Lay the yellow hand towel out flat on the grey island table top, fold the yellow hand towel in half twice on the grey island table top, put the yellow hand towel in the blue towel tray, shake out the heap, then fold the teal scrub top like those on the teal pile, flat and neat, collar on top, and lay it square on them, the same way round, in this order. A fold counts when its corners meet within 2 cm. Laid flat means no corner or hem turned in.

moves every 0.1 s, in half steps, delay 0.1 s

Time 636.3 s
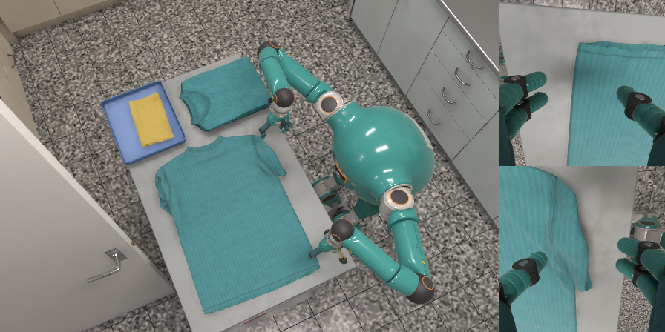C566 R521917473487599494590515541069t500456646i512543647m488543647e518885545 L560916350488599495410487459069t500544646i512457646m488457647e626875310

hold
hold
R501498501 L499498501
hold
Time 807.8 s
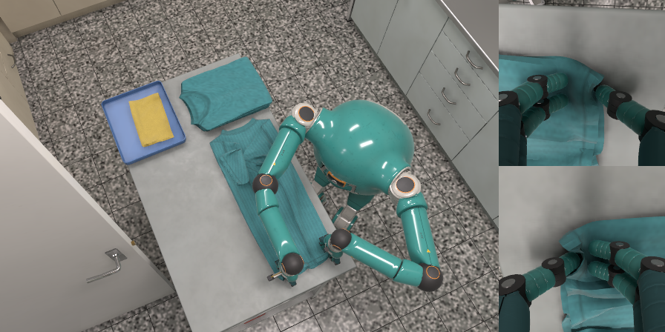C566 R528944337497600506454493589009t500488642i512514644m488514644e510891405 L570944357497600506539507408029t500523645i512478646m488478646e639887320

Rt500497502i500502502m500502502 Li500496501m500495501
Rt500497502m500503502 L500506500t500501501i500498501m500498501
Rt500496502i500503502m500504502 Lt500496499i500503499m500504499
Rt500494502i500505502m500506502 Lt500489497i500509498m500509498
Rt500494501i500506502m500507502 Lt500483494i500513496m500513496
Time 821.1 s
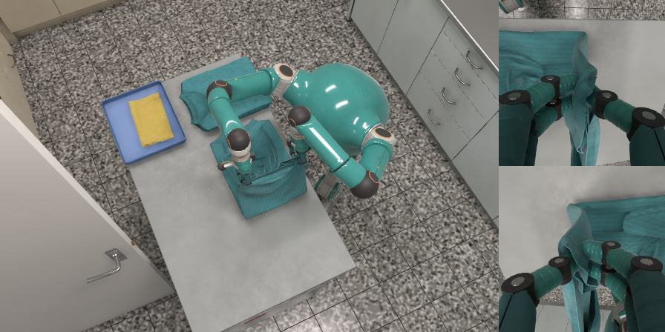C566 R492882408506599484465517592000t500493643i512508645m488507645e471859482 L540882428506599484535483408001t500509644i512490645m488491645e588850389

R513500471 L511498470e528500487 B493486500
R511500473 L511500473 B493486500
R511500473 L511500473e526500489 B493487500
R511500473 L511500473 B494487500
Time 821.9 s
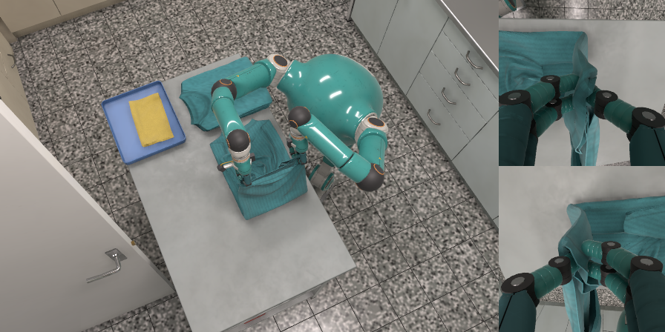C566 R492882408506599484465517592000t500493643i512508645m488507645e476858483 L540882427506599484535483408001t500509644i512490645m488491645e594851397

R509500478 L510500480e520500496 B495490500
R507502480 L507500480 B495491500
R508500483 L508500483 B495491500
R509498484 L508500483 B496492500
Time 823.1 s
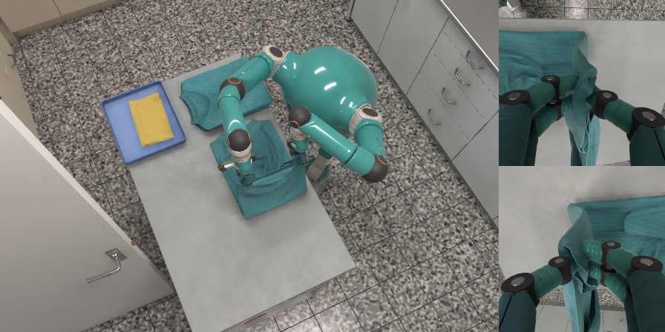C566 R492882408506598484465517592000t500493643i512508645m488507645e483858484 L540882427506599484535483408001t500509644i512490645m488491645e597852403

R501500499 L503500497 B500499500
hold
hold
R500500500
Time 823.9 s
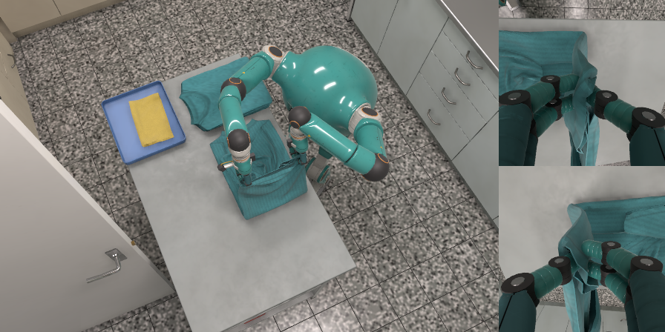C566 R492882408506598484465517592000t500493643i512508645m488507645e483858484 L540882427506598484535483408001t500509644i512490645m488491645e598851404

R495488517490500496500 L494488519490500496500e487470526
R490478534478500491500 L488478535480500493500e478442551
R485474546473500489500 L485470546474500490500e471430565
R484476548474500490500 L484474548474500490500e471436568
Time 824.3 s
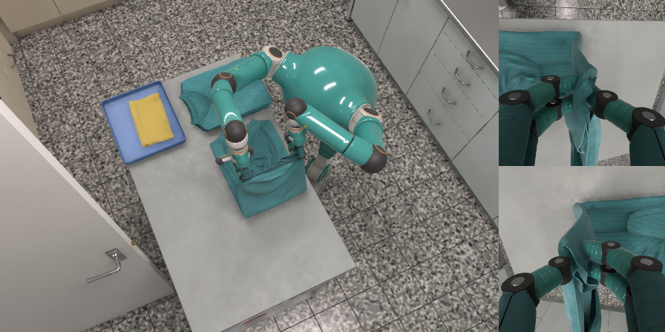C566 R490878414511595471466531589000t500493643i512508645m488507645e470858495 L538878433511595472534470411001t500509644i512491645m488492645e594842413

R485490546484500494500 L485490543481500494500
R482504546493500496500 L484504545491500498500
R480512546496498496500 L484512548496500499500e469484531
R478514548497498497500 L481516550
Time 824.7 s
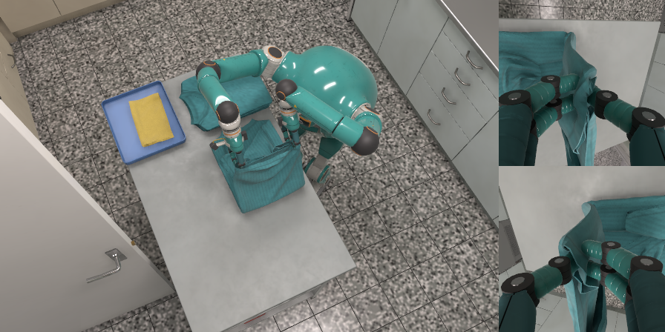C566 R487878422514592463467539586000t500493643i512508645m488507645e460860505 L535877441514592464533461414001t500509644i512491645m488492645e588836420

R481522548499500499500 L481526550499500499500
R482534543 L482536546
R481540542 L482542543
R481540542 L481542542
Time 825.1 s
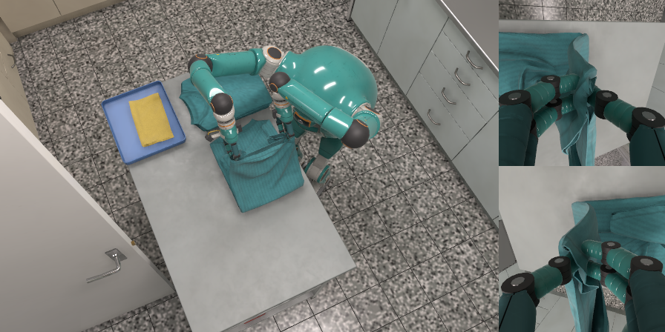C566 R482885433515591462467541585000t500493643i512508645m488507645e450866518 L530885453515591462533459415001t500509644i512491645m488492645e579835427

R482540543 L481540542e452518511
R482540543 L482540541
R482542543 L482542541
R484544545 L484544545
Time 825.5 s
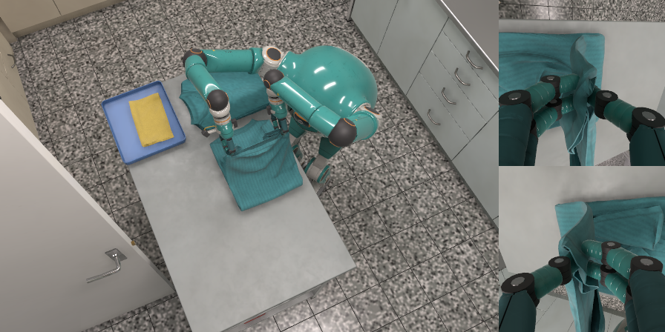C566 R478894443515591462467541585000t500493643i512508645m488507645e445871528 L526894462515591462533459415001t500509644i512491645m488492645e569838430

R484546545 L485544546
R484548545 L484546545
R482548546 L482546543e451528521
R481548545 L482546543
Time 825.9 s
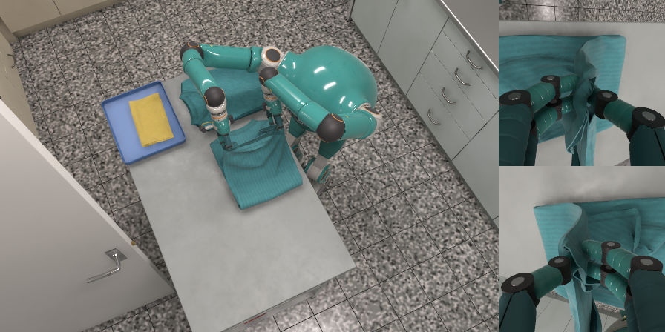C566 R475904452515591462467541585000t500493643i512508645m488507645e442876541 L523904472515591462533459415001t500509644i512491645m488492645e560841435

R482546543 L481546542
R481546542e500510559 L482548541
R482548541 L484550542
R484550539 L484550542
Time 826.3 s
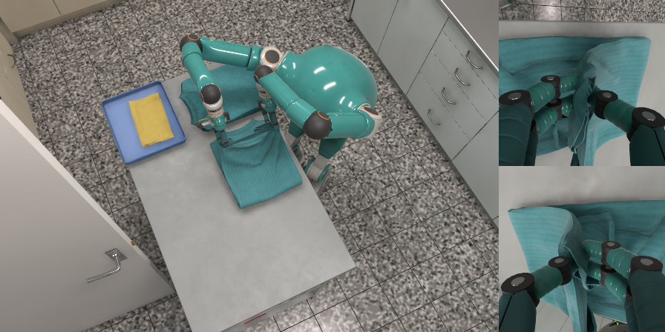C566 R471913460515591462467541585000t500493643i512508645m488507645e441878550 L519913479515591462533459415001t500509644i512491645m488492645e553845440

R485552540 L485548540
R486548539 L486546536
R491528525 L491530522
R498510509 L496510507
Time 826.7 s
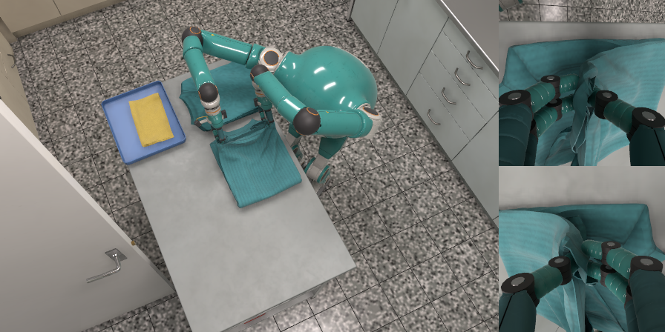C566 R468923469515591462467541585000t500493643i512508645m488507645e442881563 L516923488515591462533459415001t500509644i512491645m488492645e545851448

L500500500
hold
hold
hold
hold
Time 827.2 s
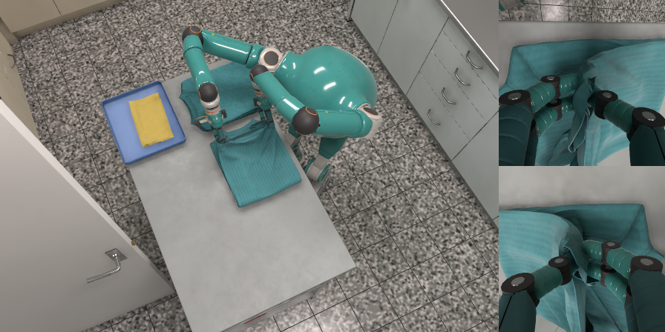C566 R468924469515591462467541585000t500493643i512508645m488507645e442881563 L516923488515592462533460415001t500509644i512491645m488492645e545851448

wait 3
R499502501 L500502500
R497508506499498499500 L497510506499498499500
R496518510497498500500 L496520513496496499500
R496524513497498500500 L494526516
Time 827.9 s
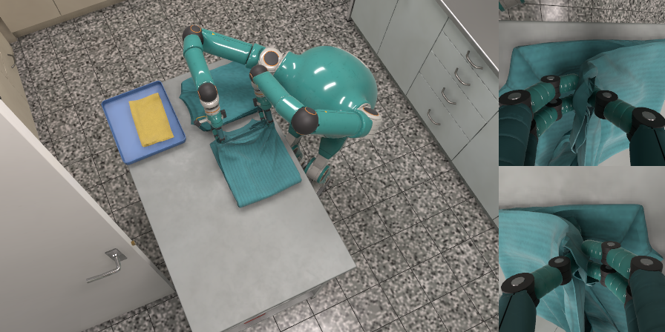C566 R468925470515591461466542584000t500493643i512508645m488507645e443881565 L516925489516591462534458416001t500509644i512491645m488492645e543853450

R496524513496496499500 L492526517497498500500
R496524510 L494524516499496499500e480522517
R496526510499498499500 L497524516499496499500e478532510
R495526509499498499500 L495526514497498500500
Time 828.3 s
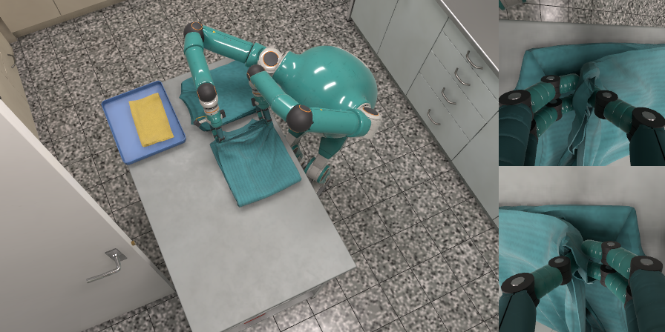C566 R467931472517590460465544583000t500493643i512508645m488507645e444881569 L514931493517590460536457417001t500509644i512491645m488492645e539857453

R495528512 L495530512
R495528512 L495528512
R496526510 L496526510
R497516506 L497516506
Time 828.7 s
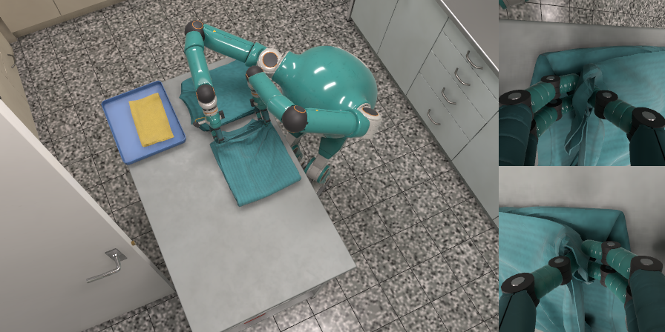C566 R466937474518590460465544582000t500493643i512508645m488507645e445882572 L513937495517590459536456418001t500509644i512491645m488492645e537862456

hold
hold
hold
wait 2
R499500504506500503500 L499500504507500501500t500487494i500510496m500509496
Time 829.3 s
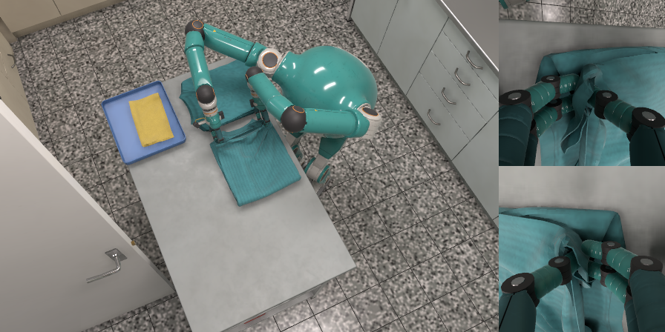C566 R466937475517590460465544582000t500493643i512508645m488507645e445882572 L513938495517590460536456418001t500509644i512491645m488492645e536862456

R498498509512500505500t500508496i500494498m500494498 L498500509513500504500t500489495i500509497m500508497
R498498509513500506500t500498500i500502500m500503500 L496500510513500506500t500493497i500505498m500505498
R498500509513500506500t500492502i500507502m500507502 L495498512513500506500t500502500i500498500m500497500
R496500510513500506500t500489502i500509502m500510502 L495498512514500505500t500507501i500493501m500493501
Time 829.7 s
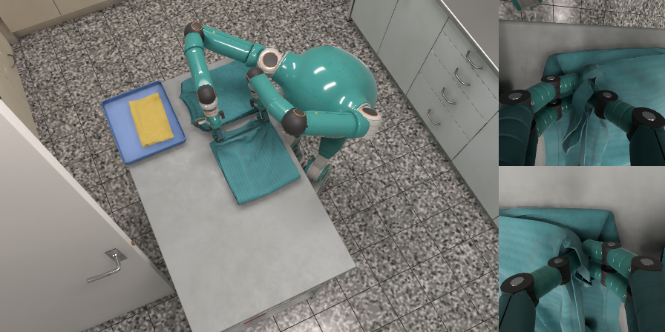C566 R465937477514594468463535586002t500491644i512510645m488510646e444883569 L512938497514594468537465414002t500510644i512490645m488491645e537862452

R495502512514500505500m500507501 L495500512514500505500t500508502i500493502m500492502
R495502512516500506500t500494500i500506500m500506500 L495502512514500505500t500510501i500493501m500492501
R495504512516500506500t500497500 L495502512516500506500t500506501i500495501
R495502512513500506500t500498500 L493502510513500506500t500503500
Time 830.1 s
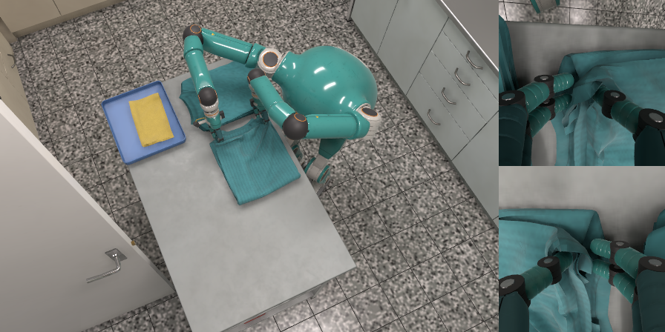C566 R464938480509597478462524589019t500481645i512518646m488518646e442883565 L511938500510597479538476411021t500520645i512482647m488482647e538863448

R494500513512500505500t500498500i500502500m500502500 L493502510512500505500t500501500i500498500m500498500
R495500514512500505500t500498500m500502500 L495502514512500505500
R495502514510500504500t500498500i500502500 L494500516510500504500t500501500i500498500m500499500
R494500513510500504500 L494496513507500504500i500499500m500499500
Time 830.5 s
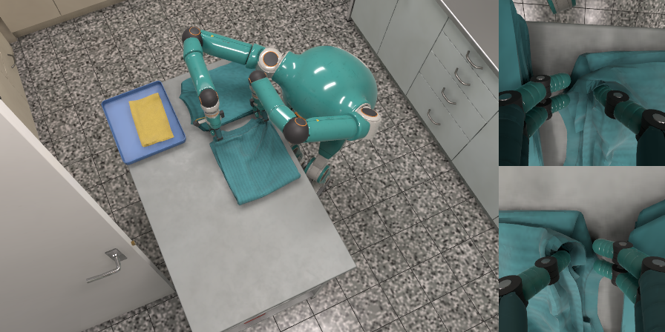C566 R463938482506599486461515591023t500479645i512519646m488519646e442883563 L510938503506599487539485409023t500521645i512480647m488480647e538865445

R494496513509500502500t500499500i500503500m500502500 L495494512507500504500t500501500i500499500m500499500
R495492512506500503500 L496494510507500504500i500499500
R498490509506500503500t500498500i500504501m500503500 L495492509506500503500t500502500i500498500m500498500
R500480500506500503500e499488489 L497480503504500501500
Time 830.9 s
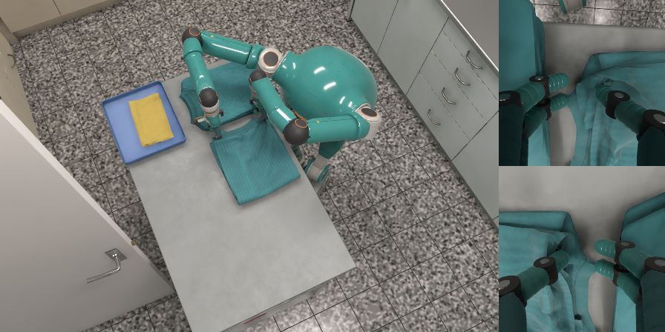C566 R461936485504600491461510591026t500478645i512522646m488521646e442883563 L509937506504600491539491409026t500522646i512479647m488479647e538865444

R504468493t500497500i500502500m500503500 L503466494504500501500t500503500i500497500m500497500
R506460487501500501500m500502500 L507460490504500501500i500498500e518478484
R505460486503500503500t500497500i500502500m500502500 L507460490t500503500i500497500m500497500
R505460486504500501500 L507462490501500501500
